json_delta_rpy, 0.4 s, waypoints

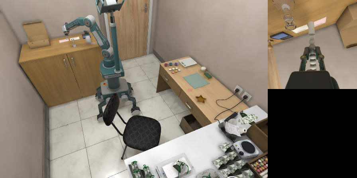R 475 -416 373, 19 -77 -60, 97 5 25, 16. Base. Camera 79 1562 1249, -16 -68 -72, -97 23 -1

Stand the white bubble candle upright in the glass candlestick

{"arm": {"position": {"x": -42.3, "y": -16.6, "z": -1.6}, "rotation": {"roll": -4.0, "pitch": 13.7, "yaw": 10.6}, "grip": 0.00}, "base": {"forward": -0.1, "left": 0.0, "turn_left": 0.0}}
